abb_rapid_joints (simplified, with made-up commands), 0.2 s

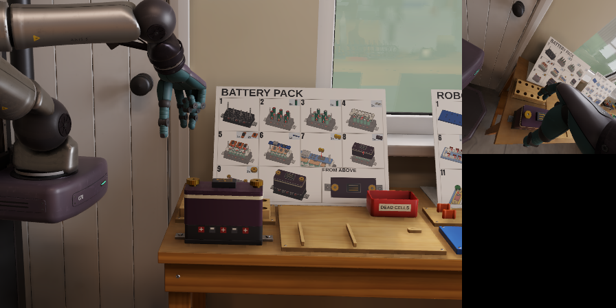R joints 96 55 110 111 -18 73 -60, 359 -31 227, 0 0 -100, 18 98 0, 90, tips 15 -6 124, 24 99 125, 6 99 126, -10 40 66, -22 39 60. Torso joints 568. Base. Camera 734 -1326 475, -20 96 -22, 98 20 1
MoveAbsJ [95.6,54.7,110.2,111.5,-18.3,72.9,-60.4], v10, fine, tool0;
g_MoveTo 90.0;
Set_thumb [14.5,-5.7,124.4];
Set_index [23.6,99.4,125.3];
Set_middle [5.9,99.1,125.8];
Set_ring [-10.1,40.0,66.1];
Set_little [-21.7,38.8,59.7];
Set_torso [567.8];
Set_base [0.0,0.0,0.0];

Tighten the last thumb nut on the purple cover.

Stop;
